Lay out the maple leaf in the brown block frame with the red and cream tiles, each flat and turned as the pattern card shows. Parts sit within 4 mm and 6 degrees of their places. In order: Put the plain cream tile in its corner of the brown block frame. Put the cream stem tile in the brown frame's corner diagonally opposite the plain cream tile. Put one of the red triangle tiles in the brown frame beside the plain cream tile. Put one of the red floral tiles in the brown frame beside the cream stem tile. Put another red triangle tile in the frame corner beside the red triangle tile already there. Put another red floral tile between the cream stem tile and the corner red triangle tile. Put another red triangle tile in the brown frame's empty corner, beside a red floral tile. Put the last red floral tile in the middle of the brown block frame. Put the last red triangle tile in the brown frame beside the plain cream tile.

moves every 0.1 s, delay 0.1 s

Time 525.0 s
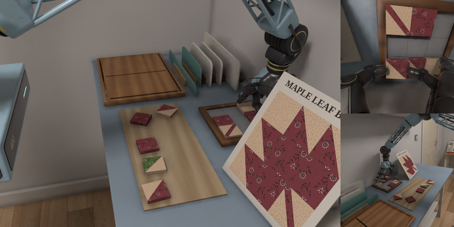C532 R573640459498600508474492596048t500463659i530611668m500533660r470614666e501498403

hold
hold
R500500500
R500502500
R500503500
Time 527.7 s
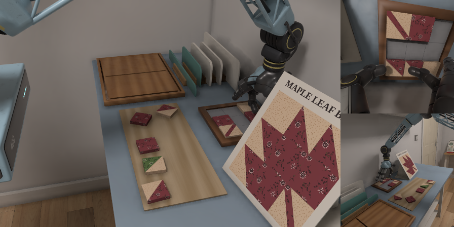C532 R567637460498600507466493594053t500461662i530621660m500537663r470621660e498492402

R440495508499482500500i500503497r500503497e479470506
R436496510499481500500i500501499e477471509
R436496510498481500500i500504496r500502498e477473509
R436496509498482500500r500503497
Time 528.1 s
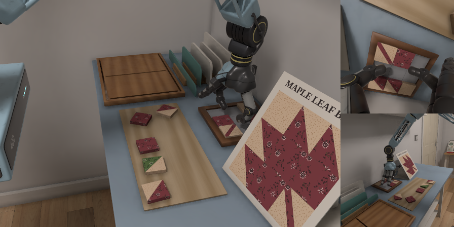C532 R541636464497600505443495582053t500461662i530622660m500537663r470621660e489480405

R437498509499482500500i500504496
R436501510499481500500i500504496r500505496
R435502510499481500500i500503497r500503497
R434501510499482500500r500503497
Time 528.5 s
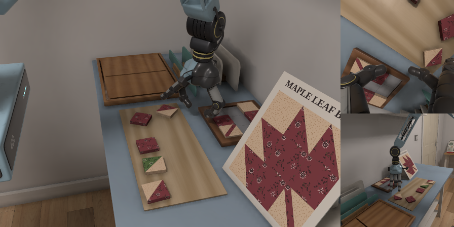C532 R515636467498600503423496564053t500461661i530622660m500537664r470623658e480472410

R435502509499482500500i500503497
R438504507499482500500
R441506508499482500500
R444506508500483500500i500503497
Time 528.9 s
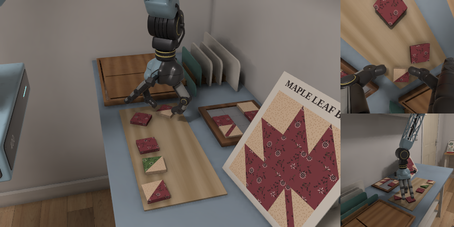C532 R489637471498600501409498542053t500461661i530621660m500537664r470624657e470467417

R457505505500486500500
R472505501500491500500
R488506500500496500500i500503497
R496506500
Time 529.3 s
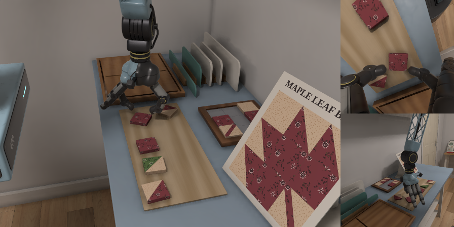C532 R476639472499600501404499528053t500461661i530620661m500537664r470624657e465465423

R499505499i500503497
R500504498500500501500i500503497
Ri500503497
Ri500503497
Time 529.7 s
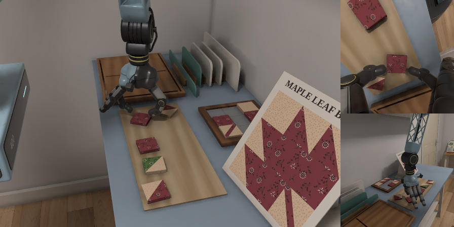C532 R476641472498600501404498528053t500461661i530617663m500537664r470624657e466467424

hold
hold
R500502499
R499506499500499500500
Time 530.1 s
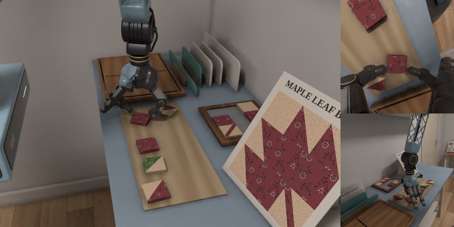C532 R476641472498600501404498528053t500461661i530616665m500537664r470624657e466467424

R500509499
R501510499
R501508499
R500505499i500506495
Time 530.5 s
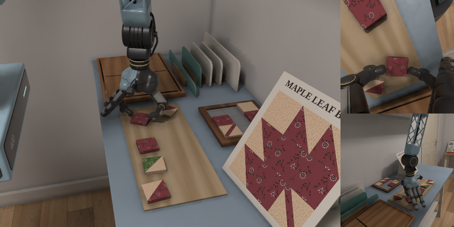C532 R476645471498600501404498527053t500461661i530616665m500537664r470624657e468469426

hold
R500500500i500505496
Rt500502497i500507494m500498497
Rt500505497m500495497
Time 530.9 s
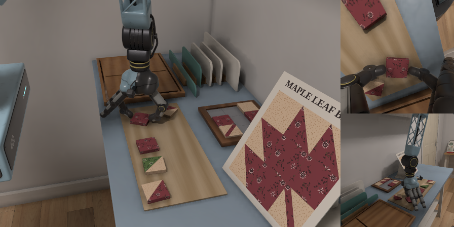C532 R476646471498600501404498527052t500462661i530621661m500537663r470624657e468470427

Ri500504496m500495497
Rm500495499
Rt500498502m500499500
Rt500499502i500499500m500498499r500495504
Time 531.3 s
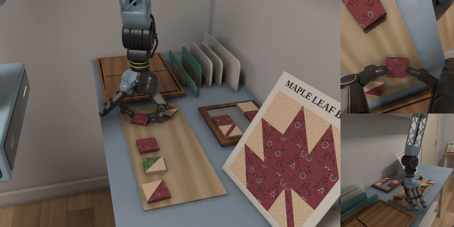C532 R476645471498600501404498527047t500464659i530621660m500534661r470624657e468470427

Ri500499501r500493506
Rt500501499i500499501m500498498r500492506
Rt500502498i500499500m500497499r500493505
R500500500t500503497r500493505
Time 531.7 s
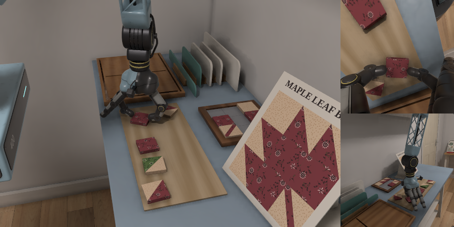C532 R476645471498600501404498527048t500463659i530618663m500534660r470616664e468469427

Ri500499501
R500499500i500495504
Rt500502499i500495504
Ri500499501r500499501
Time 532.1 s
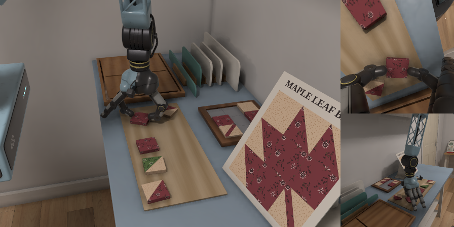C532 R476645471498600501404498527048t500463658i530613666m500534661r470611667e468469427

Ri500500499
R500499500i500502499
R500498501
R500496501i500497502
R500494500i500499501
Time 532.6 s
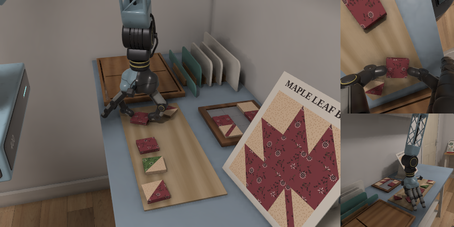C532 R476645472498600501404498527048t500463658i530615665m500534661r470611668e467469426

R499491499
R499489499
R500489499i500502498
R500491500
